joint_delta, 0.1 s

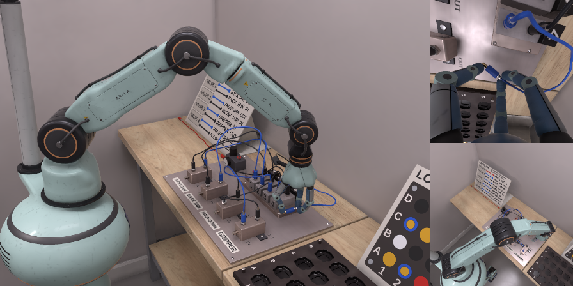R joints 36 47 81 8 47 -14, 492 -341 62, 5 3 -100, 89 -46 3, 25, tips 0 -43 146, 9 4 148, -9 4 148. Torso joints 318. Camera -279 -1015 755, 53 73 -44, 81 -59 -2

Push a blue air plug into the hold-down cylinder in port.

R500499498500503501497t500500500i498499499m501499499
